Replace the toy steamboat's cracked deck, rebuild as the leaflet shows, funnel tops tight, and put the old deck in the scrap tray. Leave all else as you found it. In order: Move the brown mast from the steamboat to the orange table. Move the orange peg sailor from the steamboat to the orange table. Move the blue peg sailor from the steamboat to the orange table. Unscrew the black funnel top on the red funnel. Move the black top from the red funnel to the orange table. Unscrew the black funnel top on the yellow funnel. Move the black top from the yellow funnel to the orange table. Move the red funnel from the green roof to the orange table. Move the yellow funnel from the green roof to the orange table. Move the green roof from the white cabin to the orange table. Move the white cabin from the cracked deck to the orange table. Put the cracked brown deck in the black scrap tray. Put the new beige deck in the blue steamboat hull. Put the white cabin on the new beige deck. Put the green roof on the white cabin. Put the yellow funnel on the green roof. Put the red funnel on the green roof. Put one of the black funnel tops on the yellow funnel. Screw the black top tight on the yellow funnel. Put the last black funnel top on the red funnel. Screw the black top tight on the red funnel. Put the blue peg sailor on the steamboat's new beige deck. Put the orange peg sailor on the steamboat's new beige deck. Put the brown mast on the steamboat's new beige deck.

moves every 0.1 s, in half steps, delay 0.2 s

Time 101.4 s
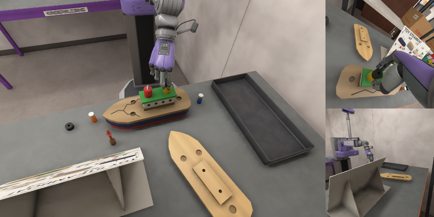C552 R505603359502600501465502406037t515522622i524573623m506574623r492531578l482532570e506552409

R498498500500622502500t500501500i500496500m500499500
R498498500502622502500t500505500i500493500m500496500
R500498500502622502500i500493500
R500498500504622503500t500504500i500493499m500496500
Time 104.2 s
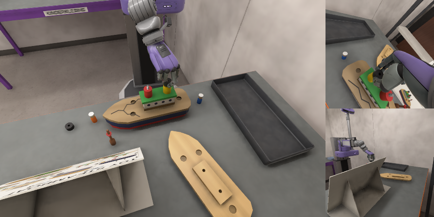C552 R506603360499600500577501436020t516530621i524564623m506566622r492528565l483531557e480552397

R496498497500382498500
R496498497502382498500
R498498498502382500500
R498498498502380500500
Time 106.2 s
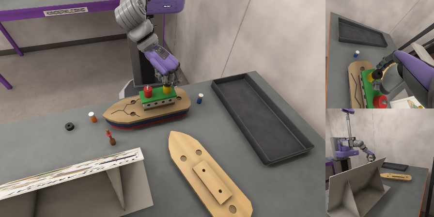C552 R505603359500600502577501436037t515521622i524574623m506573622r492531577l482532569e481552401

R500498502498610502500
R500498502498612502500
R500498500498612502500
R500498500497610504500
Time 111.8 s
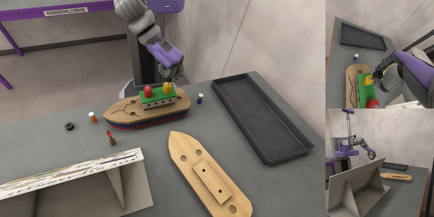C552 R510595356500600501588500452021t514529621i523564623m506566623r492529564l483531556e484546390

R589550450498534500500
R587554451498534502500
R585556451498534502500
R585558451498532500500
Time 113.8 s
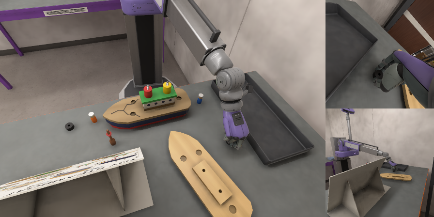C552 R565641322500600500530500404021t514529622i523564623m505566622r492529564l483531556e543585370

hold
R496496501
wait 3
R498500502
R498504502t501510497i500496499m500494498r500500499
R498504502t500503499i500499500m500498499
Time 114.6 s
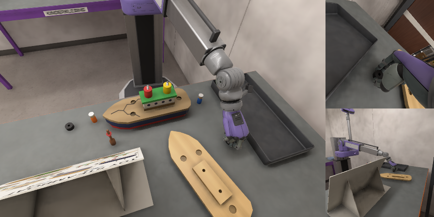C552 R565641322500600500530500404021t514529622i523564623m505566622r492529564l483531556e542585370

R498502500t500499500i500501500m500501500r499500500
Rr499500500
Rt500499500i500501500m500501500r500500499
R498498502t500499500i500501500m500501500r500500499
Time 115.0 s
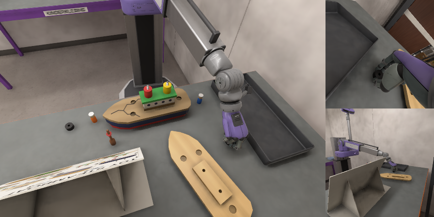C552 R565642322500600500530500404024t514528622i524565623m505568623r492529564l483531556e542586370

Rt500497500i500503500m500503500
Rt500493500i500508500m500507500r500500503l500500503
Rt500493500i500509500m500507500l500500508
Rt501495500m501505500r500501509l500500506
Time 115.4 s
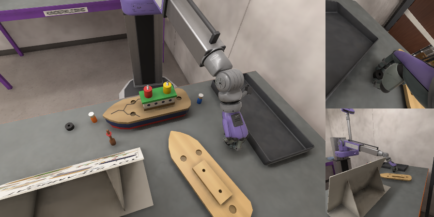C552 R565642322500600500530500404030t514525622i524568623m505571623r492528565l483530557e542586370

Rr499501506l500501509
Rr499501504
R498488502r500501503
R498470502r500501503l500502504
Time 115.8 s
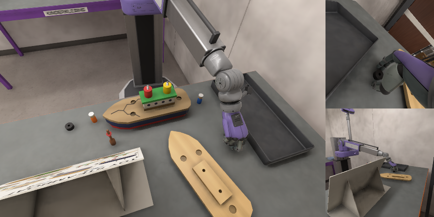C552 R565642322500600500530500404041t515520622i524575623m506576623r492530573l482531566e542586370

R487450506r500501503l500501502
R468432513r500501503l500501502
R444424521t500498500i500502500m500501500l500501502
R426426531
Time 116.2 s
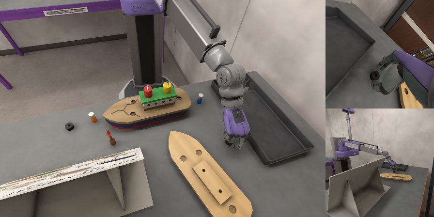C552 R563634323500600500530500404041t515520622i524575623m506576623r492531577l482532569e540578371

R413432535
R409438536
R407440536
R407442538
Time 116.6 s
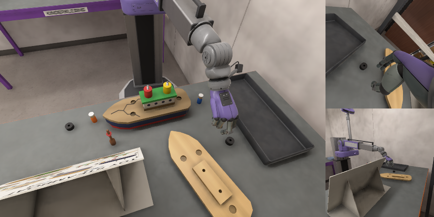C552 R547620330500600500530500405044t515518622i524577623m506577623r492531578l481533570e526567379

R405444539
R403446537
R403448537
R403448539
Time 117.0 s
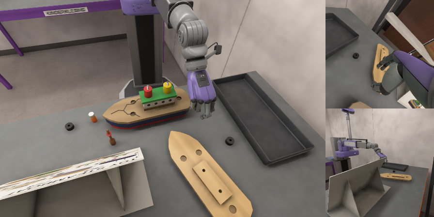C552 R528609337500600499530499405044t515518622i524577623m506577623r492531578l481533570e509557387

R401452539
R401452539
R401456539
R398460540
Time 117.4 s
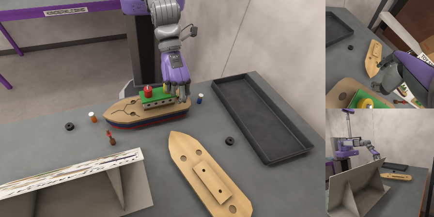C552 R509599345500600500530499404044t515518622i524577623m506577623r492531578l481533570e493549396

R407478538
R420498532
R446514522
R474520510
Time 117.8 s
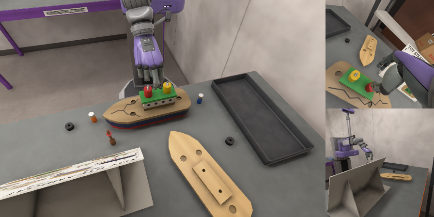C552 R491595352500600499530499405044t515518622i524577623m506577623r492531578l481533570e478545403

R493516503
R498508500
hold
hold
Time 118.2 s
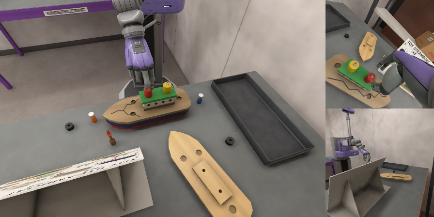C552 R488598354500600500530500405044t515518622i524577623m506577623r492531578l481533570e476548404

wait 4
R500500502
hold
hold
hold
R502512502
R502524502
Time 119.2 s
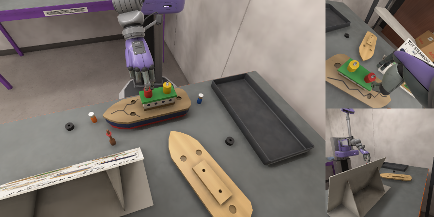C552 R488598354500600500530500404044t515518622i524577623m506577623r492531578l481533570e476548404

R502534502
R500536500
R500534502
R498526502t500502500i500498500m500499500
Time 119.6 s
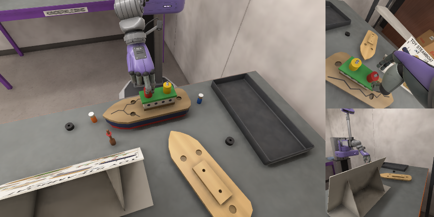C552 R488604354500600500530500405044t515518622i524577623m506577623r492531578l481533570e476553404

R498514502t500505500i500495500m500495500
R498506502t500505500
Rt500505500i500495500m500495500
Rt500504500i500495500m500495500
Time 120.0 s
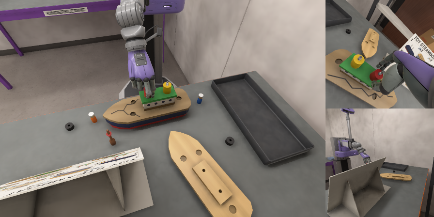C552 R488608354500600500530500405037t515521622i524573623m506573623r492531578l481533570e476556404

R500498500t500504500i500495500m500495500
Rt500504500i500495500m500495500
Rt500504500i500495500m500495500
Rt500499500i500495500m500495500
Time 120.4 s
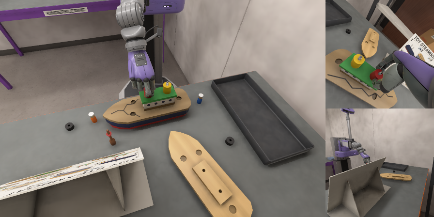C552 R488608354500600500530500404027t515526622i524567623m506568623r492531578l481533570e476556404

Rt500503499i500498499m500499499
Rt501511497i499496499m500497498r500499497l501499498
Rt502519494i499494498m499494497r500499496l501499496
Rt502520494i499492498m499492497r500499496l502499496
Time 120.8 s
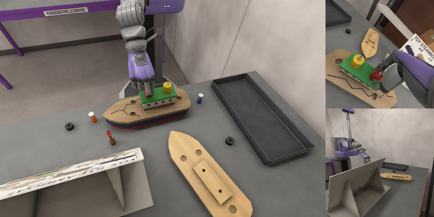C552 R488608354500600500530500404025t515526622i524565623m506566623r492531578l482533570e476556404

Ri499490498m499491497r500499496l502500496
Rt501512497i499493499m500493498r500499496l502500496
Rr500499496l501499496
R498490502r500499496l501499496
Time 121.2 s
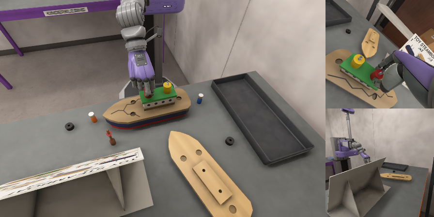C552 R488608354500600500530500404023t515528622i524565623m506566622r492530573l483532564e476556404

R498474502m500494498r500499496l500499496
R498456502
R500446502r500499496l500500497
R500438500r500499496
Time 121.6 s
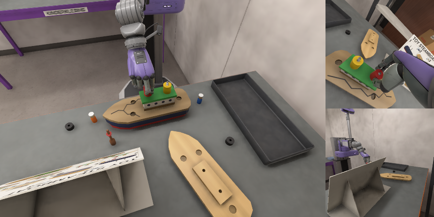C552 R488604354500600500530500404023t515527622i524565623m506566623r492529569l483531559e476553404

R500438500
R502448490500512500500
R505470468500530500500r500501498
R508502449500546500500
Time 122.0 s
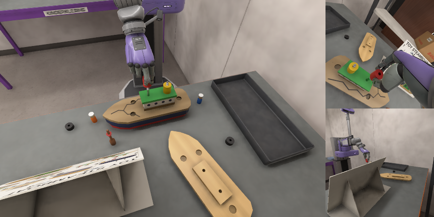C552 R488592353500600500527500404023t515527622i524565623m506566623r492528566l483531557e477544404

R510534437500558500500t501514496i499493498m500493498
R511560433500562500500t501515495i499492498m500492497r499501498
R513576431500564500500t501517495i499491498m500491497
R511584433498562502500t502518494i498491498
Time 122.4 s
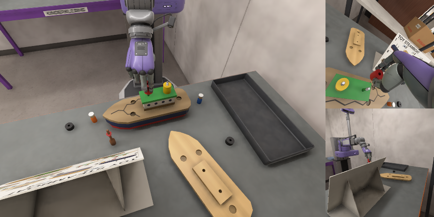C552 R490598342500600501491501400023t515527622i524565623m506566623r492528565l483531557e486547394

R512592437498558502500r500500498
R509598447498552502500
R507604457500544502500
R505602468500532502500
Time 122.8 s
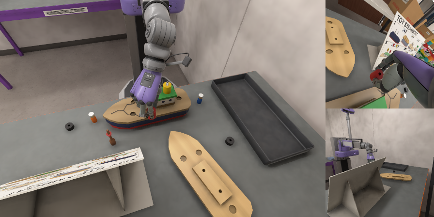C552 R492615329500600500453501412023t515528622i523565623m507566623r492529564l483531557e498562380

R503592482500518500500
R501572492500508500500
R498544500
R498520502
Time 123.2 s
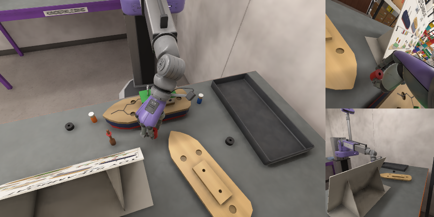C552 R493634324500600501440501420023t515528622i523565623m507566623r492529564l483531557e502578372

R497508504498500500500t501512497i499494499m500494498
R500500502
hold
hold
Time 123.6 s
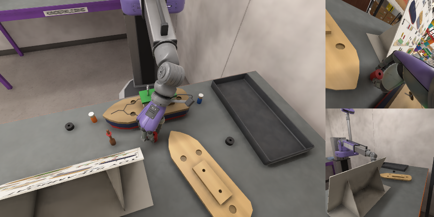C552 R493637324500600500440500420023t515527622i523565623m507566623r492529564l483531557e502581373

hold
R500502502
R500504502498500502500t501510497i500495499m499495498
R500504502t500503499i500498499m500498499r500500499
R498502502t500499500i500501500m500501500r500500499l500500499
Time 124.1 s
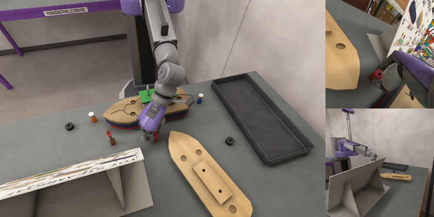C552 R493638324500600500440499420023t515527622i523565623m507566623r492529564l483531557e503582373

Rr499500500l500500499
Rt500499500i499501500m500501500r499500500l500500501
Rt500499500i500501500m500501500r500500501l500500501
R500498502t500497500i500503500m500503500r501500500
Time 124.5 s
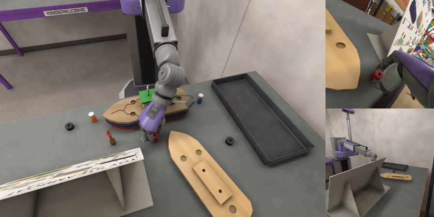C552 R493638324499600499440499420027t515525622i523566623m507567623r492529564l483531556e503582373

Rt500494500i500508500m500506500r500500503l500500502
Rt500492500i500510500m500509500r500501505l500500508
Rt500495500r499501506l500500506
Rl500501509
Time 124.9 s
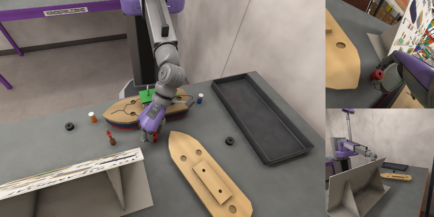C552 R493638324499600499440499420038t515520622i523573623m507573623r492529567l482530559e503582373

Rr499501503
R498488502r500501503
R498472502r500501503l500502504
R499446504500498500500r500501503l500501502
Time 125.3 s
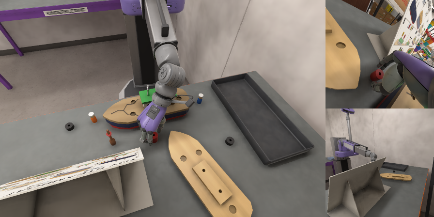C552 R493638324499600499440499420044t515518622i523577623m507577623r491530574l482531567e503582373

R501424508500496500500r500501503l500501502
R505408519500486500500l500500502
R509400534500476500500
R514400551500462500500
